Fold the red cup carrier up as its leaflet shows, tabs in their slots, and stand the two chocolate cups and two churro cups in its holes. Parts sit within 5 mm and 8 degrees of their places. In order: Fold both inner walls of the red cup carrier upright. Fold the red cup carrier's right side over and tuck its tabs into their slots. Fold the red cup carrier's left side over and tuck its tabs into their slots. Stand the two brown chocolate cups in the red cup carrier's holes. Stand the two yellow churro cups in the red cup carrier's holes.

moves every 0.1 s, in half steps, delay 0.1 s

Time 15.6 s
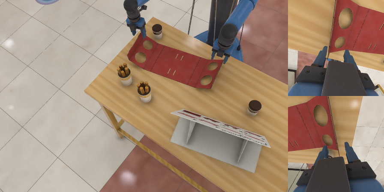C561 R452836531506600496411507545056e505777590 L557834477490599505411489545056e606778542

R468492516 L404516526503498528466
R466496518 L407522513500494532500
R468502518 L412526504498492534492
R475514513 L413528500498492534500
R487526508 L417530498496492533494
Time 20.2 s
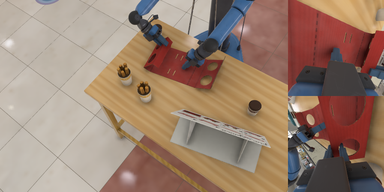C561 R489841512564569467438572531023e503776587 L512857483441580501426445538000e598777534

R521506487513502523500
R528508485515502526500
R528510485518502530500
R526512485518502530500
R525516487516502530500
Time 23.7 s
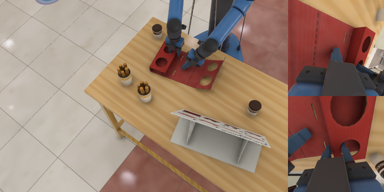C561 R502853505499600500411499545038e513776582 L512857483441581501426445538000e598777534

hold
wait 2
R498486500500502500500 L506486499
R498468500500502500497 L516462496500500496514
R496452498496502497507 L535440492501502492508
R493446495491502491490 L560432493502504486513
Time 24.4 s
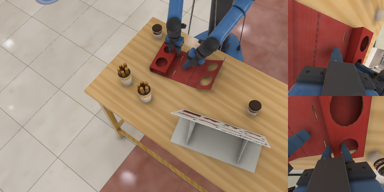C561 R502849505499600500411499546036e514776583 L514853482442581501425446538000e600778536

R489460491486502488500 L580440493503506477500
R484480486480504484500 L592454491505508471516
R482490482478504483500 L597462488505510471500
R480492482478504483482 L599464486505510471512
R480494482478504483500 L601468484502508470500
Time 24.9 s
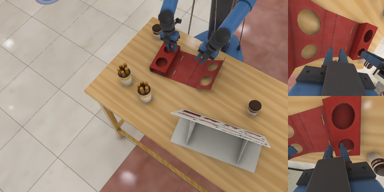C561 R498840502511598485413517547026e513777588 L535838480460591507418461542022e605778541

R482492482478504483495 L602472480500506470512
R482492484478504483500 L601482472499504472500
R482496484478504483497 L600492464497502474511
R482502484478504483500 L596508460493502477500
R482510486480504482495 L582526460492502481500
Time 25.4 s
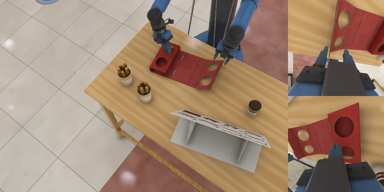C561 R493839497526589464420541544002e511778590 L563832473484598508413482546055e606778541

R487526490484504488500 L548548476494500487500
R491540493491502493500 L511560493
R496536498496500497500 L496550500
R500522500 L494528503500500500500
R500512502 L485504510503500506500
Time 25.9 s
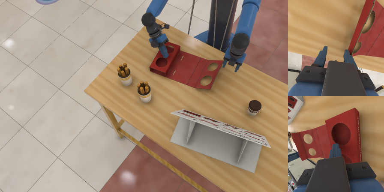C561 R490846495534581452426555539000e509777589 L573844467494600504412493547055e606778539

L474488515506500513500
L470478516510500519500
L467476514513500523500
L464476516513500525500
L458476519513500525500
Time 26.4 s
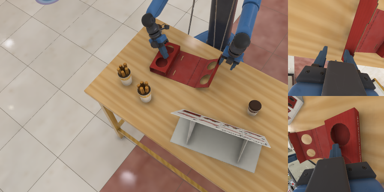C561 R490846495534581452426555539000e509777589 L567841471480597511414478546055e606778540

L456478521513500525500
L452482524513500525500
L449488526513500525500
L443492527513500525500
L437494532513500525500
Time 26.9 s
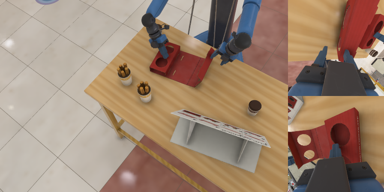C561 R490846495534581452426555539000e509777589 L555835478459588522422453541055e606778539

L435496532511500525500
L439506531513500525500
L445516527513500525500
L452524524513500525500
L458528521513500523500
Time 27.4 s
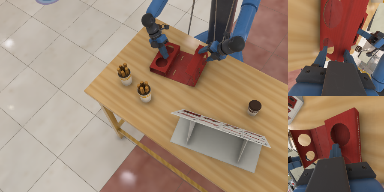C561 R490846495534581452426555539000e509777589 L538836486440573532436432534055e605778539

L460532521511500521500
L464534518508500519500
L479522511505500511500
hold
hold
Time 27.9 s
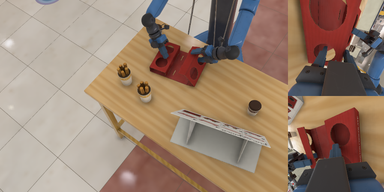C561 R490846495535581452426555539000e509777589 L529843491428557538450418527055e603778535

L498498502503500506485
L494496503507500511460
L496496500502500504500
L498496500497500494500
L498498500495500491500
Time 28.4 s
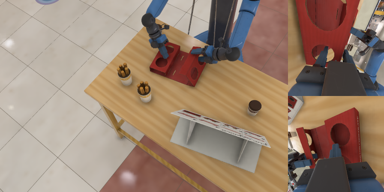C561 R490846495534581452426555539000e509777589 L528842492425553540453415525043e603778534

L498498500
L498498500500498496500
hold
hold
hold
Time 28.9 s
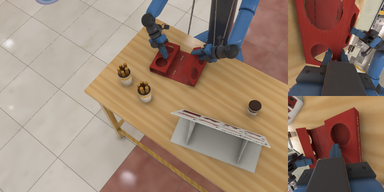C561 R489846495534581452426555539000e509777589 L528842492427557538450418528027e603778536

L494502501499498490500
L488506503494498483500
L483508508489498475500
L477510511486498469500
L473510513486498467500
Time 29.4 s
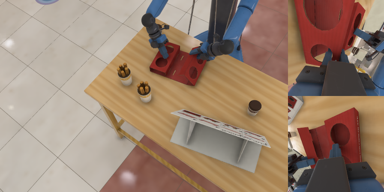C561 R489846495534581452426555539000e509777589 L525843494436570533439428534026e604778538

L473508513486498467500
L473510511486498467500
L473512509486498467500
L475516509484498468500
L477518509484498468500
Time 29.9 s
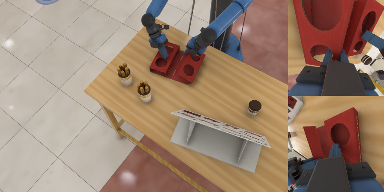C561 R489846495534581452426555539000e509777589 L519846497462591519420458543026e600778538

L477522509484498468500
L479524509484498468500
L483524506486500469500
R504508502 L485524506487500471500
L490518503489500477500
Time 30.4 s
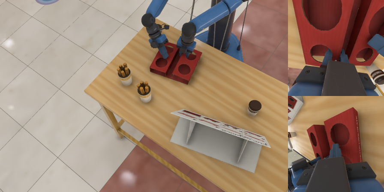C561 R489846495534581452426555539000e509777589 L514852500492600504412491546026e589776534

L496512500494500487500
L500510498497500492500
L502510498497500494500
L505508495
L511510493
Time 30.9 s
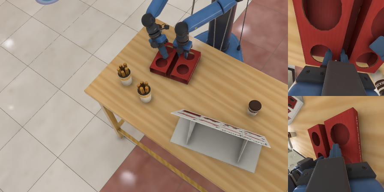C561 R489846495534581452426555539000e509777589 L513855500502600499412502547026e582774532

L515510490
L515512490
L505514495
L500514500
hold
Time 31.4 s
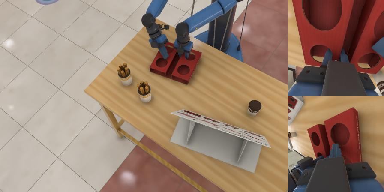C561 R489846495534580451426555539000e509777589 L514855499503600498412503547026e582774532

L500512500
hold
hold
L498502498500500500500
hold
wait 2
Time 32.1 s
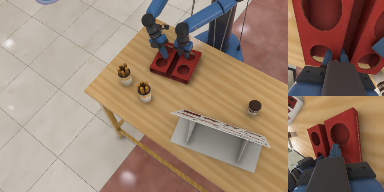C561 R489846495534581452426555539000e509777589 L514855499503600498412503547026e582774532

L500500500
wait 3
L498500500500500500514
L498500500500500500510
hold
hold
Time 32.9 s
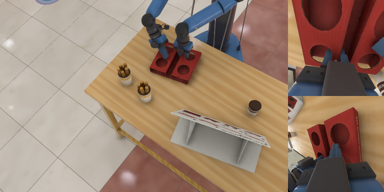C561 R489846495534581452426555539000e509777589 L514855499503600498412503547026e582774533

hold
hold
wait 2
R502500502 L502496498
R502490502 L502486498500498500500
R502474502 L500462500
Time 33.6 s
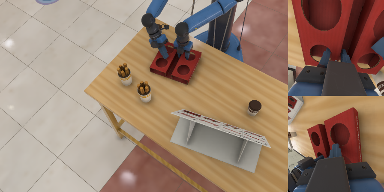C561 R489846495534581452426555539000e509777589 L514855499503600498412503547036e582774533

R500460504500500502514 L504442498500500500505
R498458518500502504508 L524442479498498500500
R496464537501504508520 L545456458494496501509
R494470555502506518500 L567474434488492503500
R492476567503508524530 L581488418483490506507
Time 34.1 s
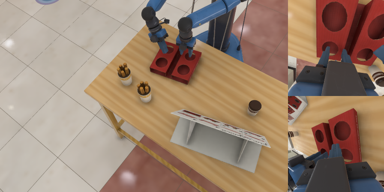C561 R489837499531582452425552541006e512778595 L519842494502600496411503545045e588776534

R491480576505510528500 L588494413479488507500
R489484578506510530540 L590494411479486507507
R487488580504510532540 L588494411479486507500
R488492582504510532540 L588494411477488507507
R487494580504510530540 L588492413477488507500
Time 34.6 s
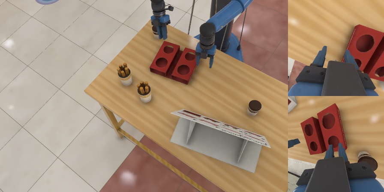C561 R486832520504589454418529549026e525777616 L542840470496598479406504534059e601778538

R489496580503510528540 L588490411477486507506
R490502582503510528526 L590490411476486505500
R489508580503510526517 L590490411478488505507
R492512567502506520500 L588488413479488507500
R494516553503504512500 L588488413479488507505
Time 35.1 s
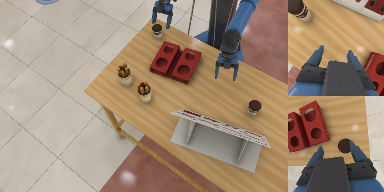C561 R484831542476588458419505558086e535769637 L566837446493591459402503522079e606778541

R494518533 L588488413480488504500
R495518513 L586490413482490504500
L577492422488492503500
R498504500 L563496436492496501500
L541502455
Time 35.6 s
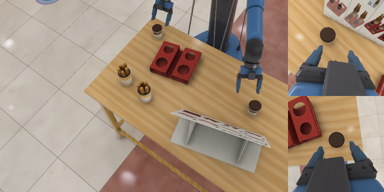C561 R483835550471587460419500559086e540766640 L589834423493583445401500512084e606778534

L523508473498498500505
L509504489
L504502498
hold
L500500500500500500505
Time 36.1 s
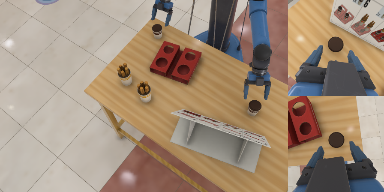C561 R482835550471587460419500559086e540766640 L595835416493582443401499511084e606777528

L500500500500500500497
hold
hold
L500498500500500500507
hold
hold
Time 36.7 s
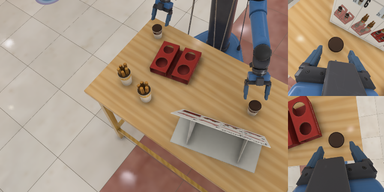C561 R482835550471587460419500559086e540766640 L595835416493582443401500511086e606777528

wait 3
R493510493 L499512490
R486522484 L497524478
R481532476 L498532468
R479536474 L498534464
R483526480 L499528472
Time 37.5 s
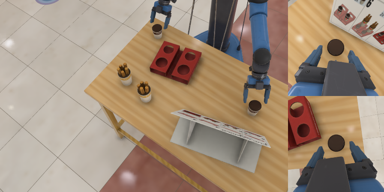C561 R480840547471587460419500559086e538769636 L595840412493582443401500511086e606776523

R491516489 L500516484
L501506494
R500500500
hold
hold
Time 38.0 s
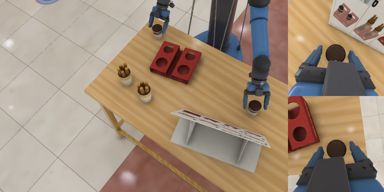C561 R477844544471587460419500559086e536771632 L595844407493582443401500511086e605774517

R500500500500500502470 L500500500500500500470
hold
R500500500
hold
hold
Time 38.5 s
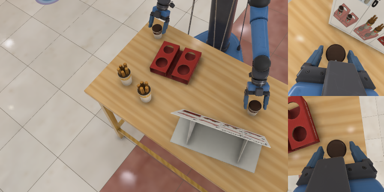C561 R477844544470587460419499559080e536771632 L595844407493582443401499511074e605774517

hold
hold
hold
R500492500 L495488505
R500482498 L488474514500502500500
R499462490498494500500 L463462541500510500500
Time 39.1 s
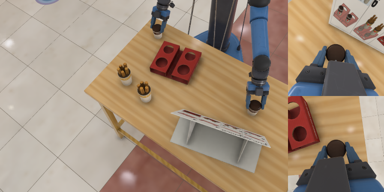C561 R477844544470587460419499559059e536771632 L594843408493582443401499511060e605774518

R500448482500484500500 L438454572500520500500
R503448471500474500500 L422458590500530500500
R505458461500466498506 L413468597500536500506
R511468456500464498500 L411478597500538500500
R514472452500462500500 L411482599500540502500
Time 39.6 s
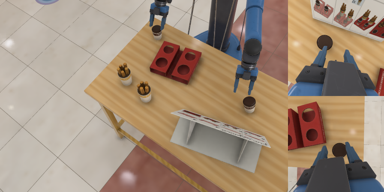C561 R478832538478587455410500543056e535772629 L578833427482582446405500531056e606778536

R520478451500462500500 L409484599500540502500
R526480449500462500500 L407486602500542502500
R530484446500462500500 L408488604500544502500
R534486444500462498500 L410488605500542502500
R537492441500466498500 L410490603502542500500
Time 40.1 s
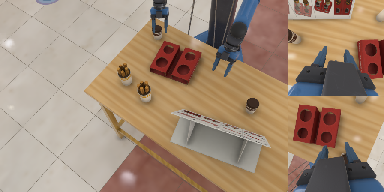C561 R484826524495587450400499509056e528775621 L553828455463582456424500564057e612778552

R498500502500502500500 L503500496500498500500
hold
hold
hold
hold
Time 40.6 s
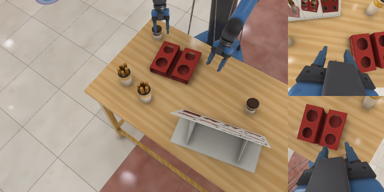C561 R485825520499587450400500502056e526776619 L549827460460582458428500569057e613778553

R497502510 L514502486
R494506521500502500509 L531504470500498500503
R492510537500514500500 L556508447500492500500
R488512552500528500519 L578512428500484500512
R487514558500536500500 L593516416500472500500
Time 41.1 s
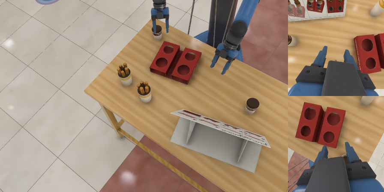C561 R484827525497587450400500506065e529775622 L556828454461582457426500568057e611778552

R487518562500538500508 L598518414500460500511
R487520562500536500500 L598516414500452498500
R489522560500530500503 L596514414502448498506
R490522554500522502500 L588512423500454500500
R493520543500514502500 L573512437500466500500
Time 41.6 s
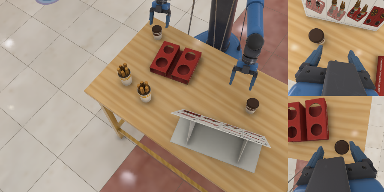C561 R481831542481587454408500538086e540770633 L582833430479582447407500536086e607778540

R495516527500506500500 L549510458500480498500
R496512515 L527508475
L511504489
R500502502 L502502498500498500500
hold
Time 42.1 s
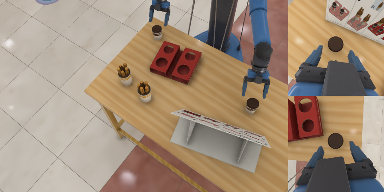C561 R480835549478586455410500544086e545768633 L594836419488582444402500520086e607777531

L500498500
R500500500
hold
R497506494 L499506492
R492516487 L498516482
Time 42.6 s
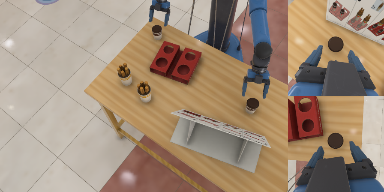C561 R480836549478586455410500544086e545768633 L594836419489582444402500520086e607777531

R489526479 L495528472
R489534473 L494536464
R489532475 L496530466
R492522483 L497520478
R495510491 L499510490
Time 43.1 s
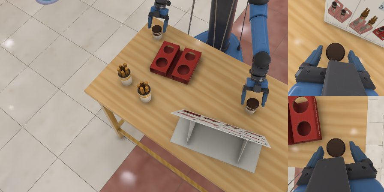C561 R477843543478587455410500544086e539771629 L592843411489582444402500520086e606775522

L500504498
R500500502
hold
hold
R500500500502502500470 L500500500500500500471
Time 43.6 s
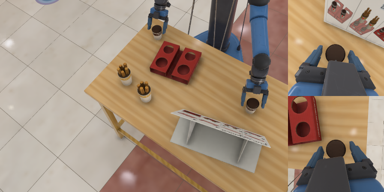C561 R477844542478586455410500544086e538772628 L592844410489582444402500520086e606775520

hold
R500498500500500500500
hold
hold
R500500500
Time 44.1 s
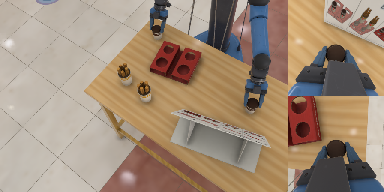C561 R477844542478587456411500545060e538772628 L592844410489582444402500520059e606775520

hold
L500498500500500500497
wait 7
R500494500 L497488504
R500486498 L490474513500502500500
R499468492500496500500 L467462540500510500500
R498452486500490500500 L442456567500518500500
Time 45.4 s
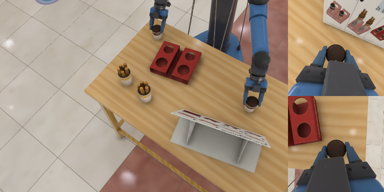C561 R477842542478587456410500544059e538772628 L590841412488582444402500521059e606775522

R503446475498480500500 L424460586500526500500
R508452463498472500500 L417468595500532500500
R513460454500468500500 L413476597500536500500
R518468451500466500500 L411480595500538500500
R524476449500466500500 L411482597500538502500
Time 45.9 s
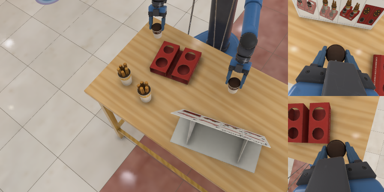C561 R478830532489587452403500522059e534773625 L569831437474582449412501547059e607778541

R530480446500468500500 L413484599500538502500
R534482444500470500500 L413486601500538502500
R536486443500472498500 L413488601502540502500
R538494445500474498500 L411490601502540502500
R536500447498480500500 L411490599500538500500
